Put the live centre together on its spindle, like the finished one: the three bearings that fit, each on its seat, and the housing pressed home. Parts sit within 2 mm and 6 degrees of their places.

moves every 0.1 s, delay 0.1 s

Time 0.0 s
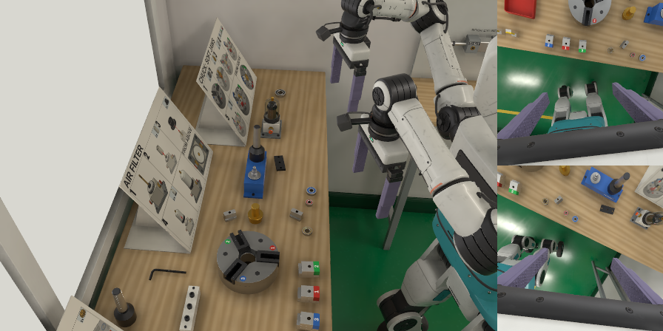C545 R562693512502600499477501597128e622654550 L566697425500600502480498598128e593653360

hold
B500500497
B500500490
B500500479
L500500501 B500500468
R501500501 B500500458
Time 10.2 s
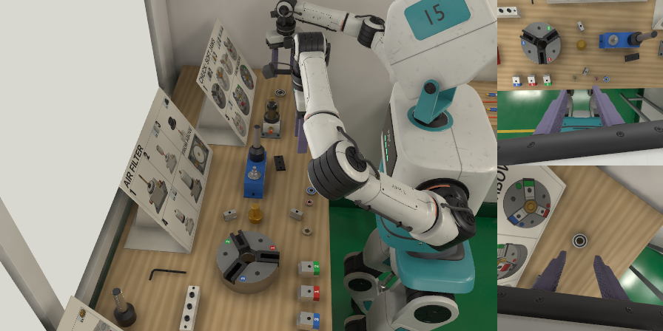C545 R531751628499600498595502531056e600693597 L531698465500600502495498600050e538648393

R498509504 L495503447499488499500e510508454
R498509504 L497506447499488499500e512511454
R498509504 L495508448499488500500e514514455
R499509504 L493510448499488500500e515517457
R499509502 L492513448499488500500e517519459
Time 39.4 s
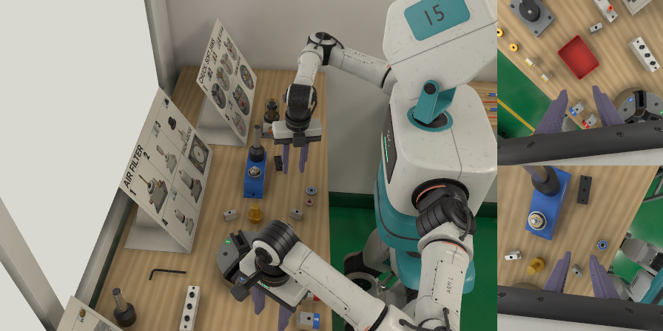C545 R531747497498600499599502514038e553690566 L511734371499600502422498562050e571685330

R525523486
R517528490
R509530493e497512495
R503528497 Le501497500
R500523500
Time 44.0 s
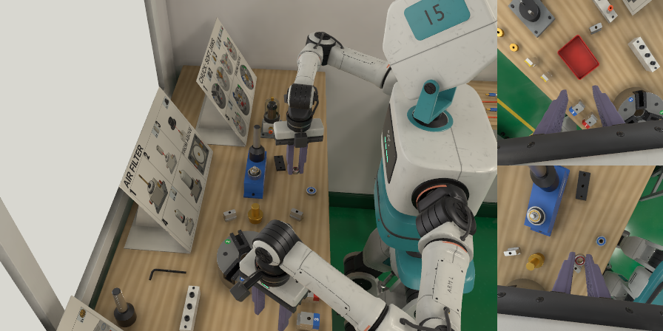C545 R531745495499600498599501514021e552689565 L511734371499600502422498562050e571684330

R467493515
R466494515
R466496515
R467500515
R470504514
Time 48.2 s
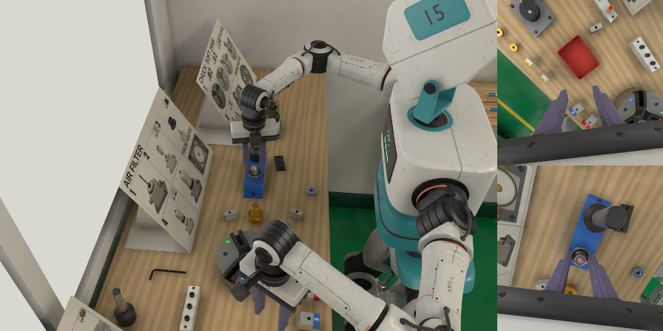C545 R503757508499600499599501514035e551695564 L511734371499600502422498562050e571684330

R500491500500495500500
R500486499500492500500
R501482499500489500500
R507479497500486500500
R513478495500484500500
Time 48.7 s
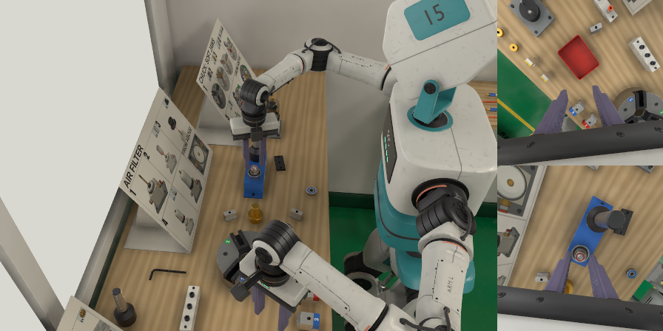C545 R503751508499600498597501525035e551692564 L511734371499600502422498562050e571684330

R519484493500483500500
R523491492500482500500e504492505
R527497491500482499500
R527499491500483499500
R527500490500483499500
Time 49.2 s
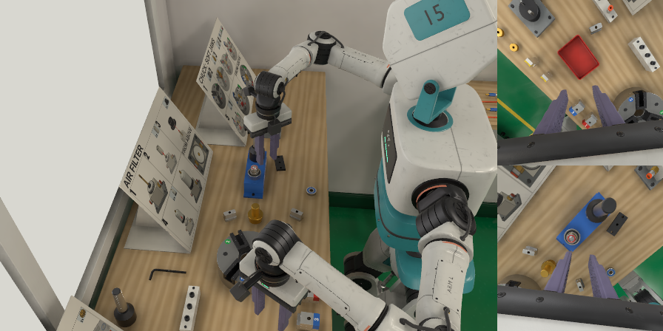C545 R513744504499600498584502555035e553688566 L511734371499600502422498562050e571684330

R527500490500483500500
R523501491500485500500
R519501493500488499500
R514500494500491499500
R509500496500494499500
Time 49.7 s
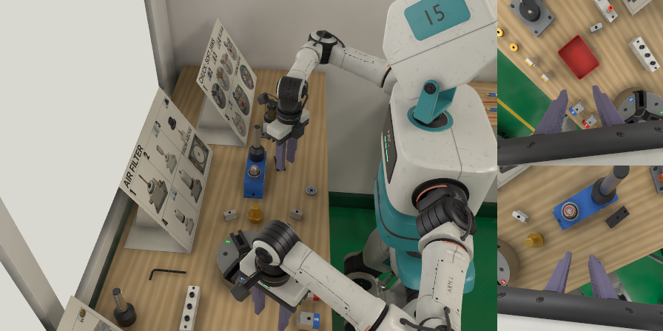C545 R526744499500600498565501576035e554688567 L511734371499600502422498562050e571684330

R505500498
hold
hold
hold
B501500496
B502500486
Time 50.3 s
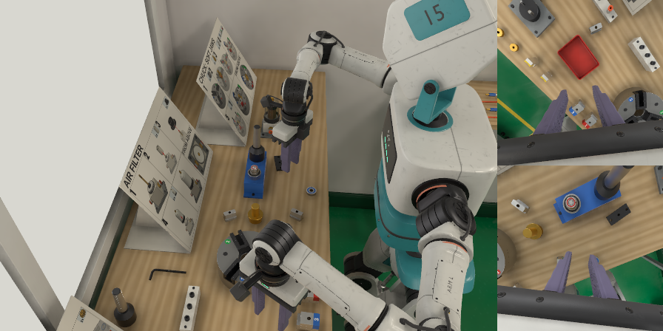C545 R528744498501600498560501580035e554689567 L511734371499600502422498562050e571684330

B505500472
L499500502 B508500457
B510499445
R500500501 B512499436
B513499431
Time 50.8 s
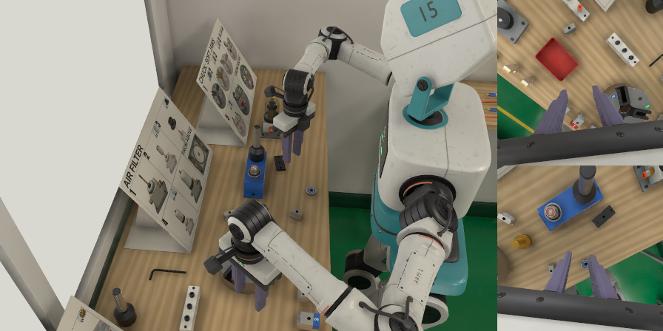C545 R531744509500600498570501572035e564689575 L497734386499600502430498572050e552684338

R500500501 B513499428
B512499429
B512500434
B511500441
B509499451
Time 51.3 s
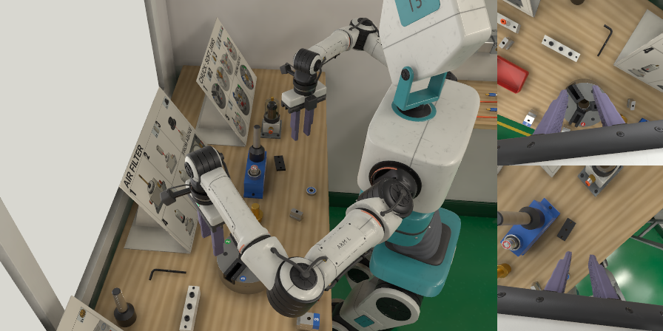C545 R540744533500600498586501551035e590689587 L476734423500600502451498587050e516684362

B506499464
B503500479
hold
R499499498 L500500498
hold
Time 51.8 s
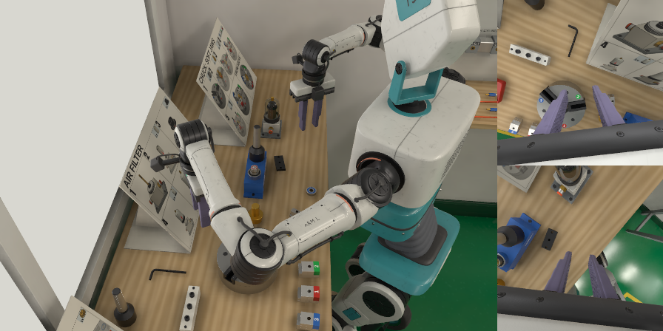C545 R546744543500600498591501540035e602689591 L470734440500600502462498592050e502684376

hold
L500500500
hold
hold
L499500496500498500500
L497500492500497500500
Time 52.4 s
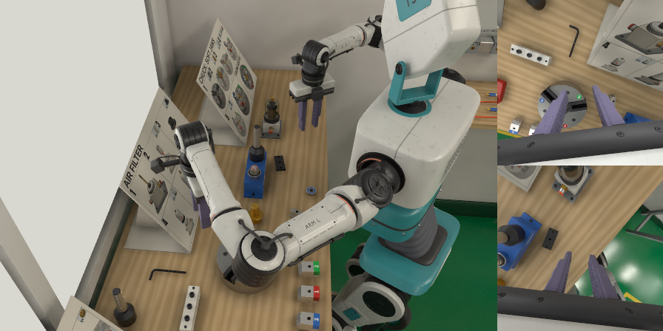C545 R546744542500600498591501541035e601688590 L470734440500600502462498592050e503685375

L494500487500494500500
L491500482500492500500
L489500477500489500500
L488500474500487500500
L485499471500485500500
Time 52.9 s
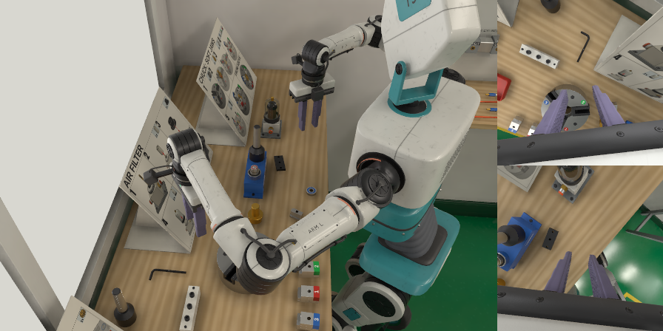C545 R546744542500600498591501541035e601688591 L466734432500600502450498587050e506687371

L482499468499484500500
L480500467499484500500
L478501467499484500500
L475501470499483500500
L473502473500483501500
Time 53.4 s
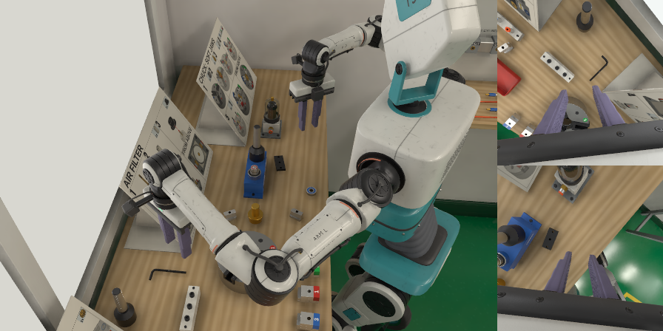C545 R546744542500600498591501541035e601688591 L456734415500600502427499568050e509690368

L469503476500484501500
L467504478499484501500
L465506482499484501500
L464507485499484501500e485488519
L467507488499485501500
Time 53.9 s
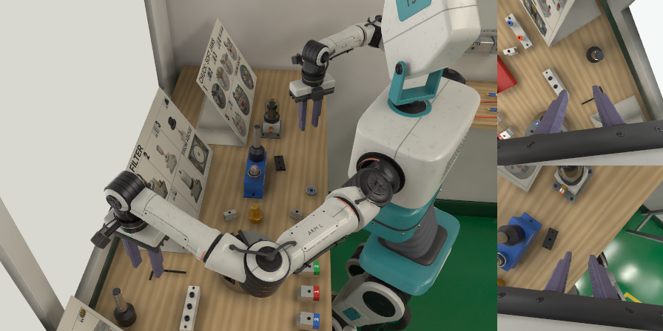C545 R546744542500600498591501541035e601688591 L439736402499600502409499542050e505687373

L471505490500486501500
L476505491499488501500
L479503493499491501500
L484501495500494501500
L490500496500496501500
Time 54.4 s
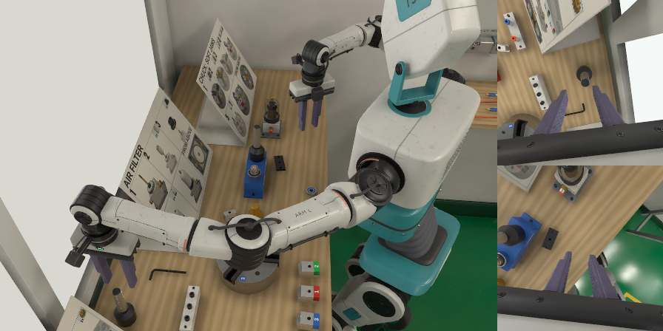C545 R546744542500600498591501541035e601689590 L424739397499600501402499519050e497683384

L495500497
hold
hold
hold
L500502499500500500486
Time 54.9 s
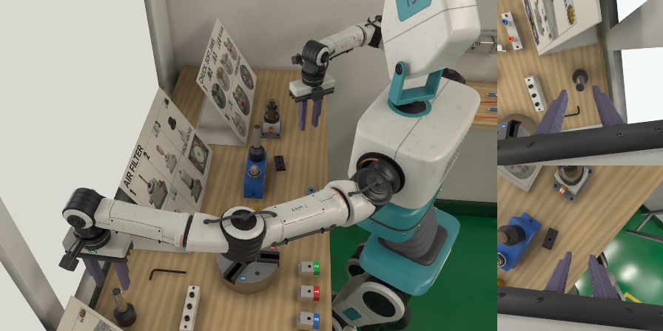C545 R546744542500600498591501541035e601689590 L422739396499600501401498516050e495683387

L499505499
L499510498
L500513499
L501516499
L500519500
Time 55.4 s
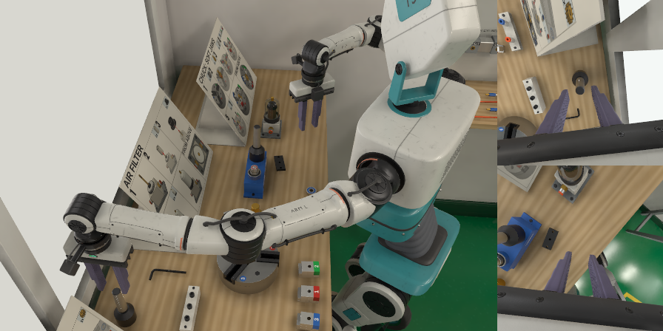C545 R546744542500600498591501541035e601689591 L421743395499600501401499516036e495684387

L499520500
L500520500
L500519500
L500519500
L500519499
